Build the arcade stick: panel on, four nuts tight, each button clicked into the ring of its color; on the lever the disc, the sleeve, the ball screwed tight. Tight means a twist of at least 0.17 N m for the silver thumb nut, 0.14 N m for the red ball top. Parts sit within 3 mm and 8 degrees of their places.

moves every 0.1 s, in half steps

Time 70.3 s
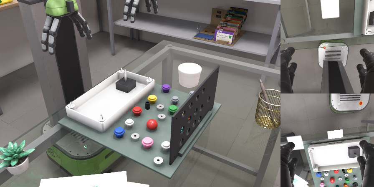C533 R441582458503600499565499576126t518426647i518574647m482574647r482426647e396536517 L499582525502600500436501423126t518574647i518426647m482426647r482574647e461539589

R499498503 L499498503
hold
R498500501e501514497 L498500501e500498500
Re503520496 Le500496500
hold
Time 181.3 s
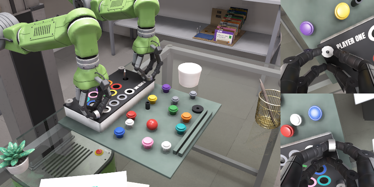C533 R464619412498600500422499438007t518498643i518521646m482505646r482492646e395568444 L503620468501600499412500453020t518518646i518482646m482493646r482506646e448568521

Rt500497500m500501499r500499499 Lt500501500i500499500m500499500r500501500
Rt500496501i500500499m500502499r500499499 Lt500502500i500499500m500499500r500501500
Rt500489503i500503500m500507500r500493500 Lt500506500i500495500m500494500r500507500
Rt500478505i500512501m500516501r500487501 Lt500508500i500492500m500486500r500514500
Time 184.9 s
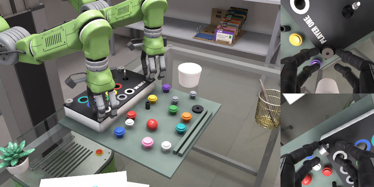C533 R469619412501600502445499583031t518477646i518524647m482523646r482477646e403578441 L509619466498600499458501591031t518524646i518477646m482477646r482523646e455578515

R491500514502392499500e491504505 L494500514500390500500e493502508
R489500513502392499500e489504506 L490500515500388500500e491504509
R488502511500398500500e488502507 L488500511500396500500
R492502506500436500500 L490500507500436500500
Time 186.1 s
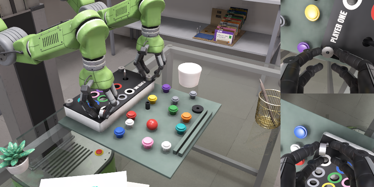C533 R467620413499600503402499518019t518478647i518514647m482514647r482486647e400579442 L507619469500600499405501531022t518520647i518481647m482484647r482516647e453580517

Ri500495500m500495500r500505500 Li500500499m500504500r500496500
Ri500495500m500495500r500505500 Lm500506500r500494500
Ri500495500m500495500r500505500 Lm500506500r500494500
Ri500494500m500495500r500505500 Lm500505500r500495500
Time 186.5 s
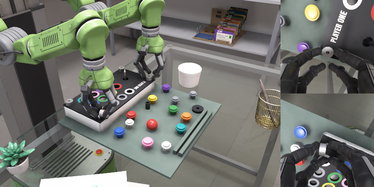C533 R467620413499600503402499519015t518479646i518509647m482508647r482492647e400579442 L507619469500600499405501531022t518520647i518481646m482491647r482510647e453580517

Rt500501500i500498499m500499500r500501500 Lm500506500r500494500
Rt500508498i500489495m500490495r500510495 Lt500494498i500507498m500508497r500492497
Rt500518494i500476487m500477487r500523487 Lt500483493i500522491m500521488r500479488
Rt500526488i500466477m500466477r500534477 Lt500498499i500502500m500504498r500496498
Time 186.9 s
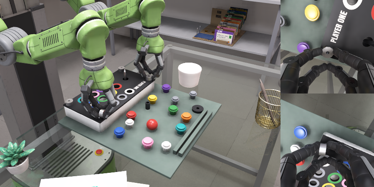C533 R467620413499600502402499519009t519481646i518506646m482505645r482495645e400579442 L507619469500600499405500531018t518517646i518483646m482495646r482505646e453580517

R499498503m500468478r500532478 Lt500488496i500516494m500518491r500482491
Rt500525487i500466476m500467477r500533477 Lt500478490i500529485m500531481r500469481
Rt500526487i500465475m500466476r500534476 Lt500473486i500537478m500537473r500463473
Rm500466475 Li500536479
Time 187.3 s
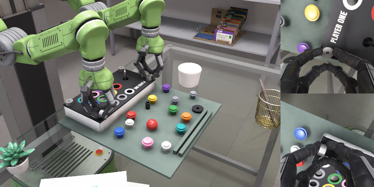C533 R466620412499600502402499519000t519486645i518501644m482505645r482495645e400579442 L507619468500600499405500531017t518517646i518484645m482495646r482505646e453580517

hold
Rt499521489i500474481m500465475r500535475
Rt499516493i500480487m500471482r500529482
Rt500495502i500507504m500500501r500500501
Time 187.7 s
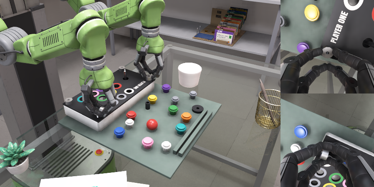C533 R467620414499600503402499518000t518487644i518497642m482505645r482495645e400579442 L507619469500600499405501532016t518516646i518484645m482495646r482505646e453580517

R498496501t500506498i500493497m500486493r500514493
R497494504t500517492i500480487m500472482r500528482
R497492504t500501501i500506503m500498500r500502500
R498490501t500501502i500506504m500499501
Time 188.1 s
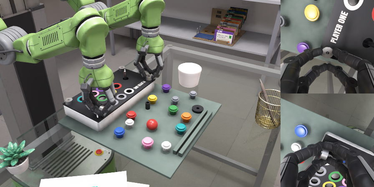C533 R467619414499600503402499518000t519486646i518499644m482506647r482494647e400578442 L507619469500600499405501532016t518516646i518484645m482495646r482505646e453580517

Ri500506504
Rt500504501
Rt500505500i500502501
Rt500506500
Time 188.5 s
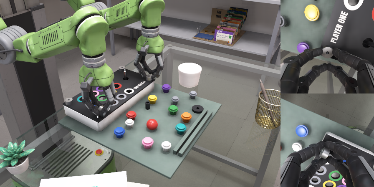C533 R467618414499600503402499518000t519489647i518502646m482506648r482493647e400577442 L507619469500600499405501532016t518516646i518484645m482495646r482505646e453580517

R496500502t500507499
R496496502t500507497i500492497m500488495r500512495
R495492503t500515491i500478487m500474485r500526485e496486502
R488490507t500522486i500466475m500463474r500537474e487480505 Le500498500
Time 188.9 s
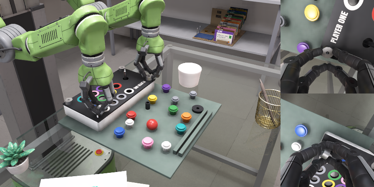C533 R466617414499600503402499519000t519494646i518501646m482504647r482494647e399576442 L507619469500600499405500532016t518516646i518484645m482495646r482505646e453580517

R479490511t499524484i500466474m500462472r500538472
R466494518t499525484i500465474r500539472
R458500520
R464508517m500463472
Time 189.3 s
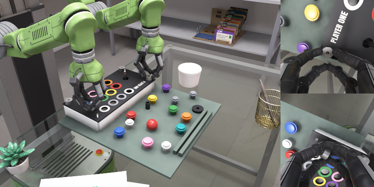C533 R459617417500600502402499519000t519494646i518501645m482504646r482495647e392575445 L507619469500600499405501532016t518516646i518484645m482495646r482505646e453580517

R472516515i500466474r500538472
R484516508
R495512503
hold
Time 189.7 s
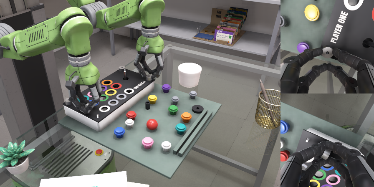C533 R456620419499600503402499519000t519494645i518501645m482504646r482495647e388577447 L507619469500600499405501532016t518516646i518484645m482495646r482505646e453580517

Rt500519489i500476483m500473481r500529481
Rt500505498i500495496m500492495r500510495
Rt500495501i500507501m500505500r500497500
Rt499489501i500513501m500510500r500491500
